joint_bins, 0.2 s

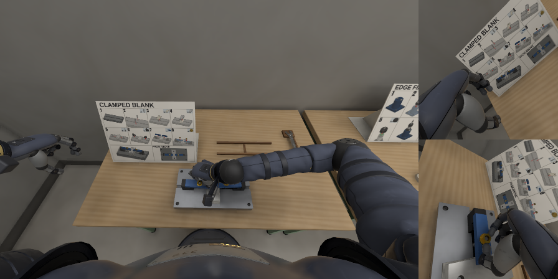R joints 60 30 -102 121 26 -54 51, 352 30 80, -1 2 -100, 55 83 1, 7, tips 18 31 107, 18 62 108, 7 44 71, -10 41 64, -22 40 58. L joints 99 116 -99 132 82 -55 8, 351 429 272, 0 0 -100, -98 18 0, 49, tips 15 -15 124, 24 -78 125, 6 -79 125, -10 -40 66, -21 -39 60. Torso joints 838. Base. Camera 124 -2 680, 59 -1 -80, -1 -100 0

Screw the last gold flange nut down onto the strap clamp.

128 129 128 128 128 129 128 35 127 126 128 128 130 128 128 128 128 128 128 128 128 128 128 128 127 128 128 127 128 129 130 128 128 128 128 128 128 128 128 128 128 128 128 128 128 128 128 128 128 128
